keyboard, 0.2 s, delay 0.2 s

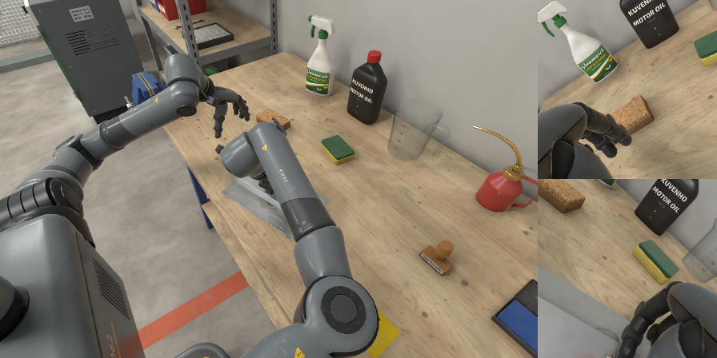R -3 600 530, 1 100 0, 74 -1 67, 0, tips 17 38 107, 24 51 109, 6 45 65, -13 42 58. L -130 519 710, 1 100 0, -64 0 -77, 90, tips 16 7 123, 28 -100 125, 6 -100 125, -17 -100 121. Camera 1535, -3 73 68, 100 4 0

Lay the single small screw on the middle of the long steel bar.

R> a1 f4 s1
